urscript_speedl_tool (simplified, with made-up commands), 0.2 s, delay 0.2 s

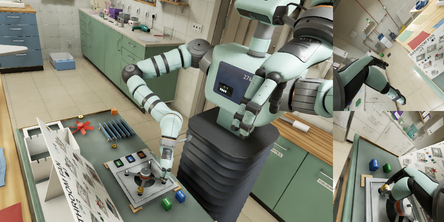R 78 610 561, -1 100 0, -13 0 -99, 4, tips 12 28 104, 14 54 105, 6 37 54. L 152 144 262, 0 100 0, 76 0 65, 81, tips 13 10 103, 18 -89 104, 3 -90 105. Base. Camera 1512, 7 51 86, 99 -14 0

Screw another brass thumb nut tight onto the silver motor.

right: speedl(in_tool([0.007, 0.002, 0.000, 0.01, 0.01, 0.76]), a=5)
right: rq_move(255)
right: set_thumb([0.000, 0.000, 0.000])
right: set_index([0.000, 0.000, 0.000])
right: set_middle([0.000, 0.000, 0.000])
left: speedl(in_tool([-0.002, -0.001, 0.001, 0.00, 0.00, 0.00]), a=5)
left: rq_move(0)
left: set_thumb([0.000, 0.000, 0.000])
left: set_index([0.000, 0.000, 0.000])
left: set_middle([0.000, 0.000, 0.000])
set_base([0.000, 0.000, 0.00])
